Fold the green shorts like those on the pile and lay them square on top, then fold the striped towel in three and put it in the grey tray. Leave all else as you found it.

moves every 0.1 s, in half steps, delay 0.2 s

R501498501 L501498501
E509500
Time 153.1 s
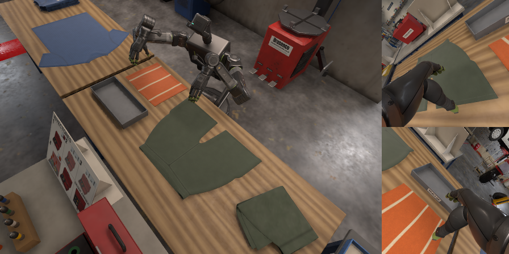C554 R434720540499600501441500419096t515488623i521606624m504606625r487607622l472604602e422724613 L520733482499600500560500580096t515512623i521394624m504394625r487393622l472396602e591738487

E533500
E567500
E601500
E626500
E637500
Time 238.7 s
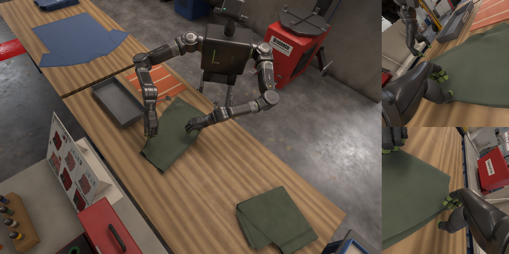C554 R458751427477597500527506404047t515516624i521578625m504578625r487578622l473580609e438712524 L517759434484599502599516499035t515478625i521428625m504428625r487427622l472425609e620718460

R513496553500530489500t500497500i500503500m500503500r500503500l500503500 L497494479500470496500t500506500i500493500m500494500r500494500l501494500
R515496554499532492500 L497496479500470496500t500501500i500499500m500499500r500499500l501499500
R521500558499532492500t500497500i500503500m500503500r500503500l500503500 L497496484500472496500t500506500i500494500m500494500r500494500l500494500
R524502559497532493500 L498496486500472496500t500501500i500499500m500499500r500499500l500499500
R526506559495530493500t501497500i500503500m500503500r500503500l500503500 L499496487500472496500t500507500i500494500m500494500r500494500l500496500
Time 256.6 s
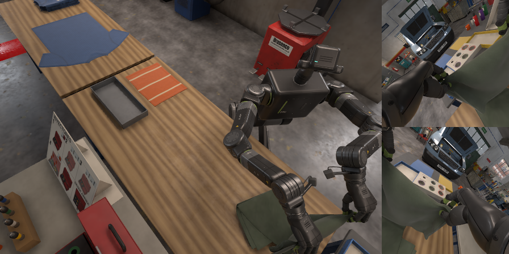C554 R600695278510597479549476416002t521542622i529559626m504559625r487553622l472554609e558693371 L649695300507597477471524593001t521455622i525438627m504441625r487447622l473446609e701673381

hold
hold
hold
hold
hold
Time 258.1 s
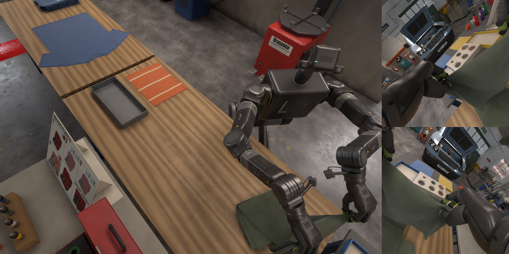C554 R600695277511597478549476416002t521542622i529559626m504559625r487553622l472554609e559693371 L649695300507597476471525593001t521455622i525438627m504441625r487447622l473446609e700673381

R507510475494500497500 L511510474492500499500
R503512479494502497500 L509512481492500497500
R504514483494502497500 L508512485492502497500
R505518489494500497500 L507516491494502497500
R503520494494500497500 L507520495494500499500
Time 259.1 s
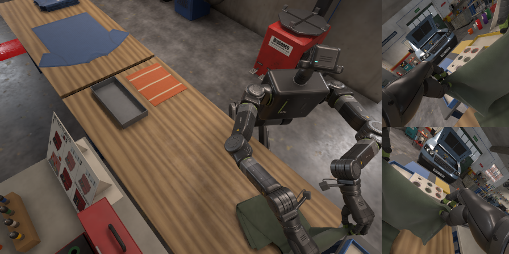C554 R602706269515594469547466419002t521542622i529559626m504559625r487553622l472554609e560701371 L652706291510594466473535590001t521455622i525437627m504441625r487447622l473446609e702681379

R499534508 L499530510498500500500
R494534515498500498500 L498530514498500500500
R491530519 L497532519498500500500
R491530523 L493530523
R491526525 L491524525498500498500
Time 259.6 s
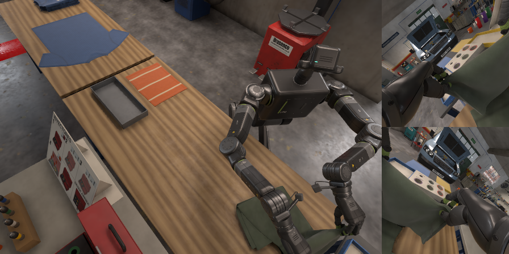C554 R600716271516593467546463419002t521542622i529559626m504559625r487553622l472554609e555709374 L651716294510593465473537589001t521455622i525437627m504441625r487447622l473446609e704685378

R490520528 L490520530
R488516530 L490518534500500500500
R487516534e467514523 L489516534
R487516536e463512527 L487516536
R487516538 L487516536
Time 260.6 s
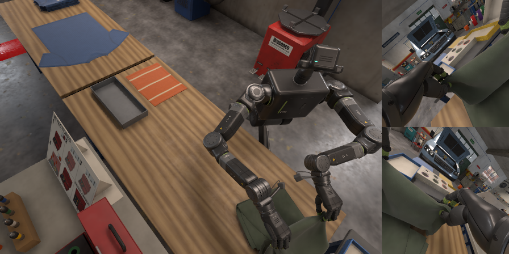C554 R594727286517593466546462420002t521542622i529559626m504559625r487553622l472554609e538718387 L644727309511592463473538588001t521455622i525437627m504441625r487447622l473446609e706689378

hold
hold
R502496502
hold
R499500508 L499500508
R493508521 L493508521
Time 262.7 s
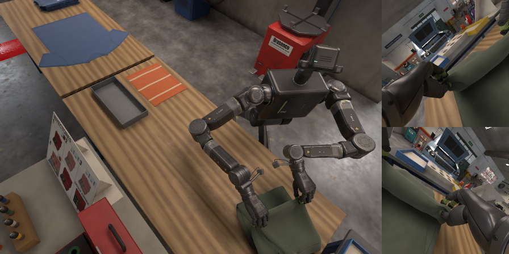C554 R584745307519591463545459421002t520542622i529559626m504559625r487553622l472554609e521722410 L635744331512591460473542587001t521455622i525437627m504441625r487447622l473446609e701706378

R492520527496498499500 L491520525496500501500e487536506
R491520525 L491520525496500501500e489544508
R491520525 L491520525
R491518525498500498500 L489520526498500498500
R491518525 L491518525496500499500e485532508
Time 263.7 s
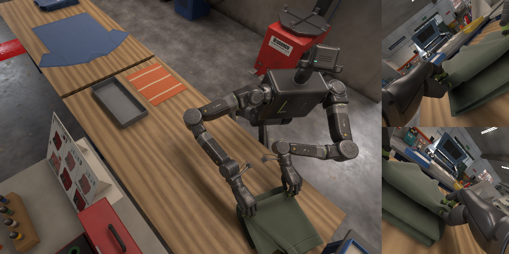C554 R579756320521589460544455423002t520542622i529559626m504559625r487553622l472554609e514717423 L630755342513589456474546585001t521455622i525437627m504441625r487447622l473446609e695723382

R497506510498500500500
hold
L502500502
hold
R501498506502500502500 L501500504
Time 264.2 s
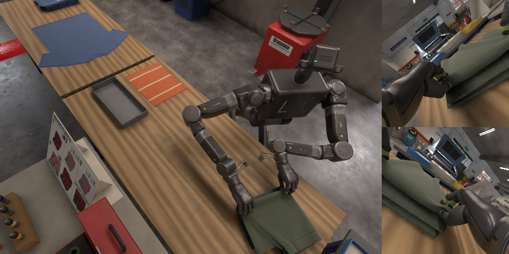C554 R578758322522588459544453423002t520542622i529559626m504559625r487553622l472554609e513716425 L629758345514588455475547585001t521455622i525437627m504441625r487447622l473446609e694726383

R501500510505500503500 L501500508504500501500
R502502512507500505500 L500502512508500503500
R500502512509500505500 L500504512510500503500
R500502512509500505500 L500504512508500503500
R500502512509500505500 L500504512508500503500
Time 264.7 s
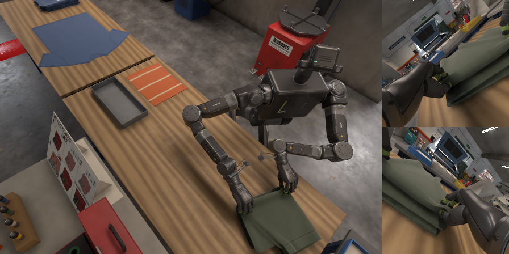C554 R578759324520590462545457422002t520542622i529559626m504559625r487553622l472554609e513715425 L628758346513590459474543586001t521455622i525437627m504441625r487447622l473446609e694727383

R499502510507500505500 L499504510508500503500
Rm501489495
hold
hold
hold
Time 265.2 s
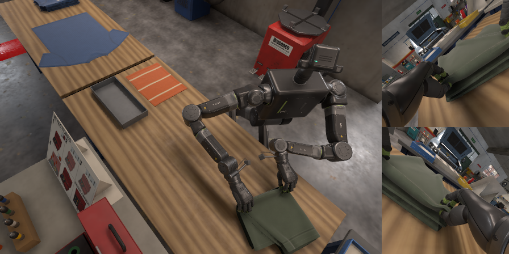C554 R577760325517593467546463419002t520542622i529559626m504559625r487553622l472554609e513715424 L628759348511592464473538589001t521455622i525437627m504441625r487447622l473446609e695727384

R503500504
R503500504502498502500t500529485i490480492m500491496r500501500l500501500 L501502504502500502500t499473485i495525490m501510495r501500500l500499500
R503498504505498503500t497514494i491487495m500495498r500504500l500504500 L501500504506500503500t496488494i495516494m500506497r500497500l499496500
R500496502506500503500t496492501i494501499m500505500r501508499l500510500 L501500504508500503500t494510501i496502498m500497499r500489500l500492500
R500496502506500503500t497491502i499498499m500501500r500507500l500507500 L501500504t494510502i496504498m500501500r500494500l500494500
R498496502505500503500t497485502i499504499m500506500r500509500l500508500 L503498504506500501500t494516502i498498498m500495500r500490500l500491500
R500494502505500503500t498490501i499502499m500502500r500504501l501503500 L502494502506500501500t496510501i499500499m500497500r500497500l500495500
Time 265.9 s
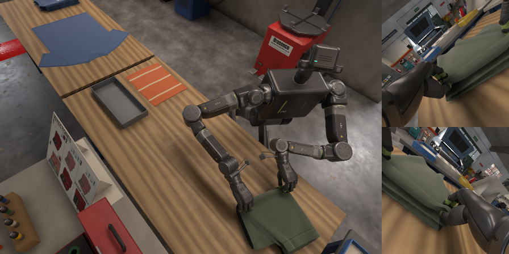C554 R577760326516594470547466418008t517539623i522562626m504561625r488558621l472561609e513715423 L628759348509594467473534590008t518461623i522437626m504439625r487441622l472441609e695728384

R502494502507500505500t499487500i499508499m500507500r500508500l501508500 L502494502506500503500t497513500i499494499m500491500r500493500l500492500
R504494501t500498500i500503500m500502500r500503500l500503500 L500494502506500503500t499504500i499497500m500497500r500498500l500497500
R502492502505500503500t500496500i500507501m500506501r500507500l500507500 L502496502506500503500t501504500i500493500m500494500r500493500l500492500e499490496
R500494502506500503500t501500500i500503501r500504500 L502496502506500501500t502500500i500497500m500497500r500496500l500495500e499482494
R502494502506500503500t500493500i500508500m500509500r500509500l500509500 L502494502504498501500t501505500i501492500m500492500r500491500l500491500e499482494
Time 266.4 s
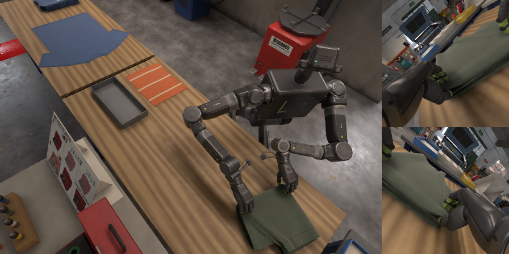C554 R577760326513596474548471417028t515524624i521568625m504567625r487567622l472569609e513715422 L627759349508596473473529592029t513477624i520433625m504433625r487433622l472432609e695727383

R503492504505500503500t500488500i500511500m500512500r500512500l501510500 L501492504506500503500t501511500i501489500m500488500r500488500l501490500e497482494
R500480512507500505500t500484500i500516500m500516500r500516500l500516500 L496482513508500503500t500516500i500484500m500484500r500487500l500484500e495472491
R495466519509500507500t500484500i500515500m500515500r500515500l500515499 L493468519511500505500t500516500i500484500m500484500r500485500l500485499e492460487
R494456517511500507500r500510500 L495456521511500505500r500489500e494452487
R497452510509500505500 L502452514510500503500l500496499e500448486
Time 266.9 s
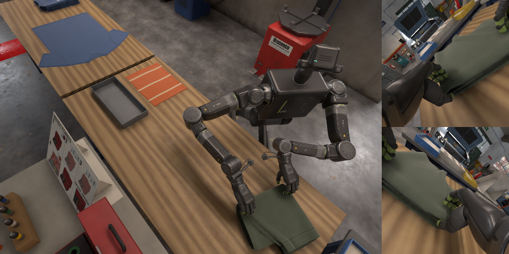C554 R577757327509598480549478416057t515511625i521583626m504583626r487584622l473586610e513714421 L627757350506598479472522593057t515489625i521417625m504417625r487418622l472414610e695721381

R500446500507500505500m500502500 L509448507508500503500e506444487
R499446494507500505500l500501500 L513448504508500503500e509442489
R496444484506500503500 L514444500506500503500e513440490
R491444481506500503500 L516444496506500501500e513438492
R489444475506500503500 L521444491506500501500e520438495
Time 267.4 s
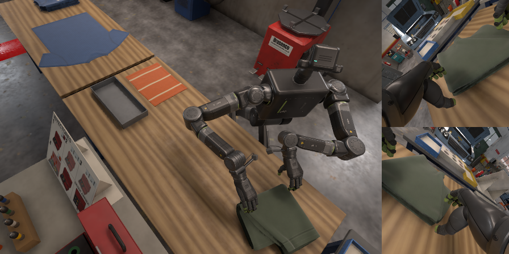C554 R575745328505599488550487414073t515503625i521590625m504591625r487591622l472593608e515713417 L628744353503599487471514595073t515497624i521409625m504409625r487409622l472408608e698706378

R488446473505500503500 L524446487506500501500e524436499
R490452469505500503500 L530450482506500501500e529438502
R492458469505500503500 L531456478504500501500e529444504
R495472478 L522472485502500502500e519464503
L510488497
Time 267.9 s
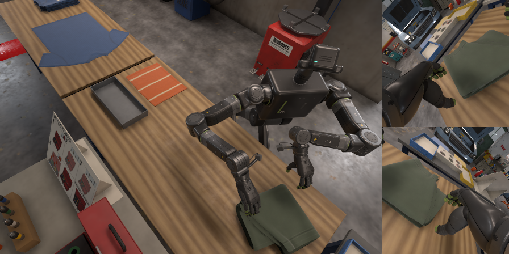C554 R572732321503600493550493414073t515503625i521590625m504591625r487591622l473592608e520713406 L633731349502600492471508595073t515497624i521409625m504409625r487409622l472409608e704690378

hold
hold
hold
hold
B499499499
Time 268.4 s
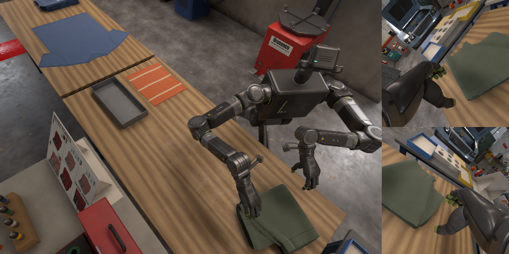C554 R571730319502600494550493414073t515503625i521590625m504591625r487591622l473592608e521713405 L635729348502600493471508595073t515497624i521409625m504409625r487409622l472409608e705689378

B497496496
L500498502 B493491492
B488486487
B484482483
B480477478
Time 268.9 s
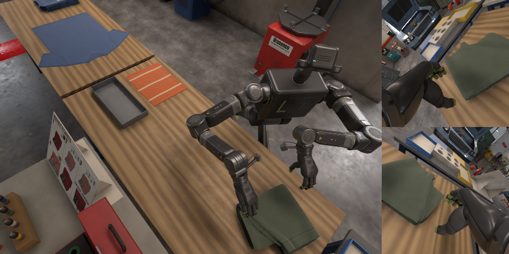C554 R565730323502600494548494413073t515503625i521590625m504591625r487591622l473592608e516713410 L629729349501600493473507596073t515497624i521409625m504409625r487409622l472409608e700689379

B477473474
B472469470
B469466467
B465461462
B463458459
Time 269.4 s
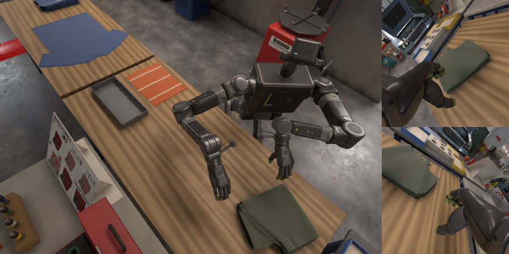C554 R536730343501600494539494408073t515503625i521590625m504591625r487591622l473592608e496713434 L603729363501600493482507598073t515497624i521409625m504409625r487409622l472409608e676689386

B459455456
B457453454
B454450451
B452448448
B451447447
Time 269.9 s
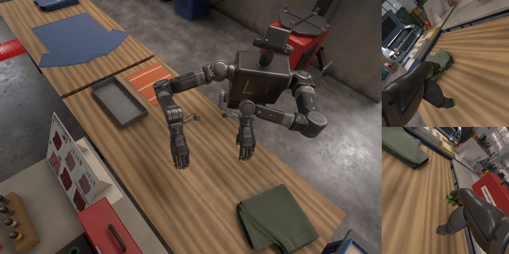C554 R493730381500600493524494403073t515503625i521590625m504591625r487591622l473592608e468713478 L562729391500600493498507600073t515497624i521409625m504409625r487409622l472409608e638689401

B450445446
B448444445
B448444444
B447443444
B447442443
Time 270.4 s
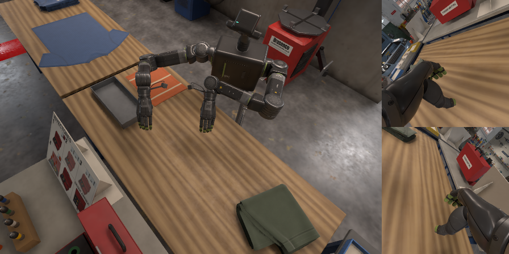C554 R449730437499600493505493400073t515503625i521590625m504591625r487591622l473592608e444713536 L519729432498600493518507598073t515497624i521409625m504409625r487409622l472409608e596689427

B448444445
B450446446
B450446447
B452448448
B454450451
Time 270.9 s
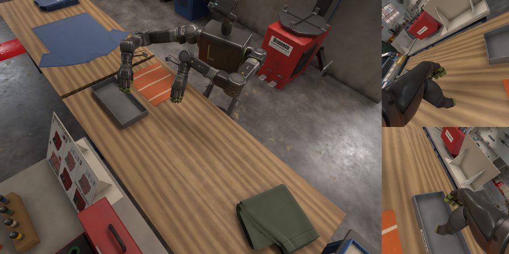C554 R417730501498600494485493401073t515503625i521590625m504591625r487591622l473592608e432713600 L485729483497600493537507593073t515497624i521409625m504409625r487409622l472409608e559689463

B456451452
B459455456
B461457457
B464460461
B467463465
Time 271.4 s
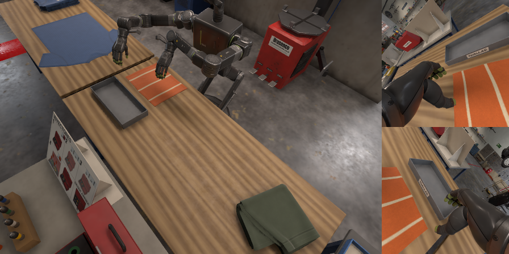C554 R401730559497600494468493405073t515503625i521590625m504591625r487591622l473592608e432713654 L464729530496600494552508585073t515497624i521409625m504409625r487409622l472409608e534689497

B471468469
B475471472
B479476477
B483480481
B487485485
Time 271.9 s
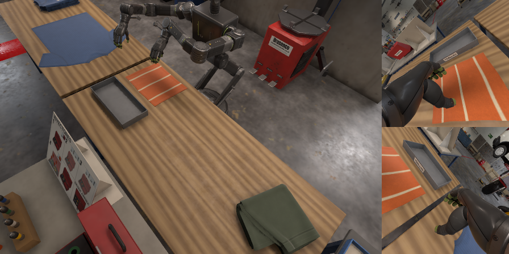C554 R396730599496600494458493409073t515503625i521590625m504591625r487591622l473592608e437713689 L456729563495600494561508579073t515497624i521409625m504409625r487409622l472409608e521689522

B491489490
B495494494
hold
hold
hold
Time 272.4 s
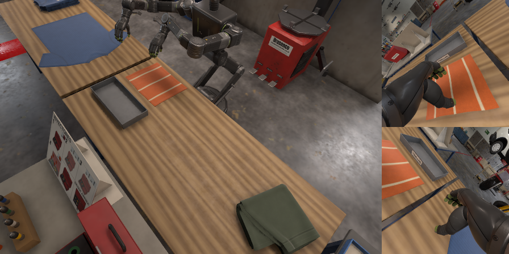C554 R395730611496600495455493411073t515503625i521590625m504591625r487591622l473592608e439713700 L453729573495600494564508576073t515497624i521409625m504409625r487409622l472409608e518689530

hold
hold
hold
hold
hold
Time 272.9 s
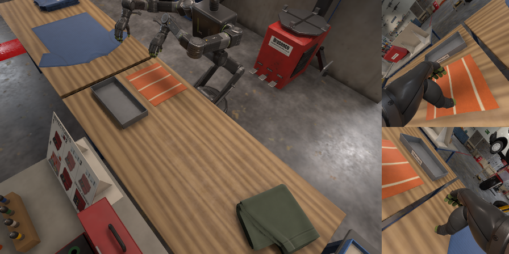C554 R395730611496600495455493411073t515503625i521590625m504591625r487591622l473592608e439713700 L453729573495600494564508577073t515497624i521409625m504409625r487409622l472409608e518689530

E506501
E526505
E550510
E562512
E551510
hold
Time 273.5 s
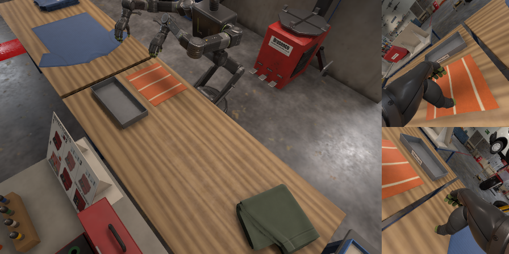C554 R395730611496600495455493411073t515503625i521590625m504591625r487591622l473592608e439713700 L453729572495600494564508577073t515497624i521409625m504409625r487409622l472409608e518689530

hold
hold
hold
hold
hold
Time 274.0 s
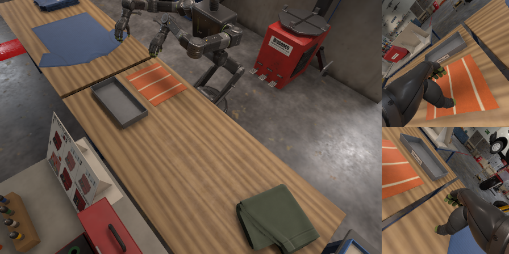C554 R395730611496600495455493411073t515503625i521590625m504591625r487591622l473592608e439713700 L453729572495600494564508577073t515497624i521409625m504409625r487409622l472409608e518689530

R523498488500502500500m500499500l500501500 L514500483500502500500t500499500i500501500m500501500r500501500l500499500e516490482
R542500475500506500500t500504500i500498500r500499500l500499500 L525504464500504500500i500502500m501500500r500502500l500501500e533476465
R557504464500508500500t501512500i500494500m500497499 L531506451500506500500t500495500i500504500m500502500l500501500e543466458
R559506461501508498500t501500500i501500500m500499500r500498500 L534508448501506498500t500498500i500502500m500502500e546472458
R558510465501508498500t500506500i500496500m500496500 L534512448501506498500t500496500i500503500r500501500e547490456
R555514466503508500500t500497500i500501500m500498501r500498500l500499501 L534518450501506498500t500499500i500501500m500502500r500502500l500501501e549504455
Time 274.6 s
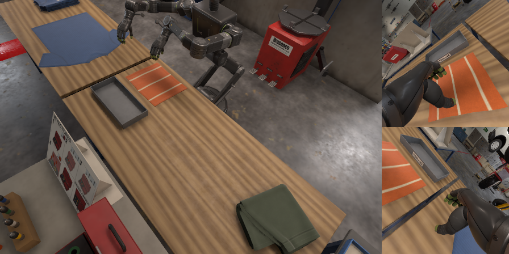C554 R403731605496600495451494413064t515509625i521587625m504589625r487590622l473591608e439714698 L458730565495600495566507574068t515495624i521412625m504410625r487410622l472410608e526683522

R555516466502508501500i500499500r500498500 L534518450501508498500t500496500i500503500m500501500e548512459
R557518467500510500500t500499500r500498500l500497501 L534520450501508498500t500499500i500501500m500503500r500502500l500503501e553512459
R557522467501510498500i500499500m500499500r500498500 L534522450502508501500t500496500i500503500m500501500r500502500
R554522467501510498500t500501500i500498500m500498500r500498500l500498500 L534524453502506501500t500499500i500501500m500502500r500502500l500502500
R553530469501510498500t500503500m500498499r500498500l500499500 L534532453501506498500t500497500i500503500r500502500
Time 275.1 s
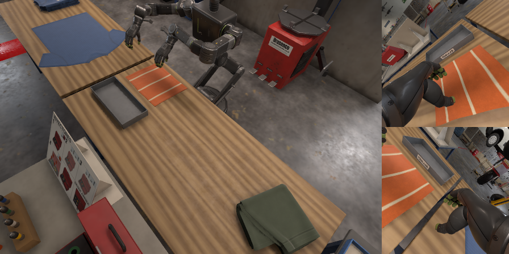C554 R417735596496600497444495417064t515508625i521587625m504587626r487587622l473589609e437717691 L466735552496600496571506570063t515491624i521415625m504413625r487413622l472412609e539685511

R549530470500510500500t500512499i500494500m500496499r500497500l500498500 L532534453501508498500t500499500i500501500m500503500r500502500l500501500
R546534468501510498500t500499500i500499500m500499500 L529534456501508498500t500497500i500503500m500501500r500502500l500501500
R543534468501510498500t500509499i500494500m500496500r500497500l500498500 L528532461501508498500t500492500i500505501m500502500r500503500l500503500
R541536470503508500500t500497500i500500499m500499500 L527536462500508500500t500499500i500501500l500502500
R536536473502508501500t500500499i500499500m500498500r500498500l500498500 L526538467500508500500t500494500i500504500m500503500r500503500l500502500e547516482
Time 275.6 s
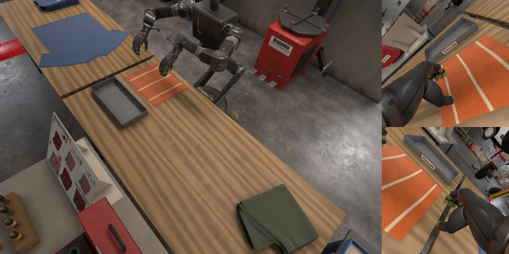C554 R429744588497600498437497423055t515513624i521582625m504583625r488584622l473586609e436724682 L473744540496600498576504565057t515488624i521418625m504416625r487416622l472414609e553692503

R533538473500510500500t500497500 L525538471501508498500t500503500i500499500m500503500e540514487
R529540475501510498500t500499500i500499500m500499500r500499500 L520534473501506498500t500502500l500501500e536514489
R525538477501508498500i500499500l500499500 L519536477500504500500t500503500i500499500m500502500l500501500
R522540480 L520540480500504500500
R518542481500502500500 L519540484
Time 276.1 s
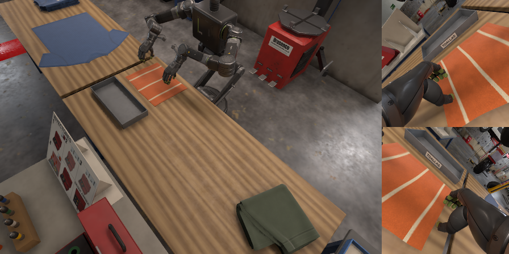C554 R437754580497600499431498428053t515513624i521581625m504581625r488582622l473583609e438732672 L479754532497600499580503560052t515486625i521420625m504419625r487419622l472417609e563696500

R516544485 L516542487
R516546487 L515544489
R511542491 L509540489
R507528495 L505526494
R503516500 L503516500
